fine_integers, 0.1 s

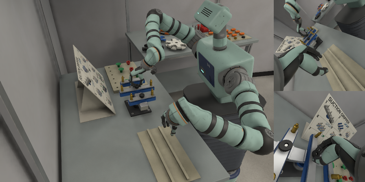R 510 6 129, 0 1 -100, 94 -34 -1, 18, tips 11 22 104, 18 54 106, 3 52 105. L 441 356 139, 0 0 -100, -13 99 0, 36, tips 13 -15 104, 18 -64 105, 3 -63 105. Base. Camera 656 911 750, -13 -80 -58, -98 18 -3
50970,572,12872,-25608,-18061,-13,1819,1093,2218,10431,1753,5427,10555,329,5168,10484,44094,35578,13934,-2030,31302,10,3572,1274,-1505,10428,1792,-6353,10510,311,-6320,10495,0,0,0

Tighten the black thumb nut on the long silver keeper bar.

51007,805,12895,-28125,-13995,-5,309,1698,3525,10029,1695,4631,10312,359,4913,10375,44137,35634,13957,-2034,31298,-1,3593,1286,-1482,10429,1790,-6357,10507,313,-6325,10492,8,5,2
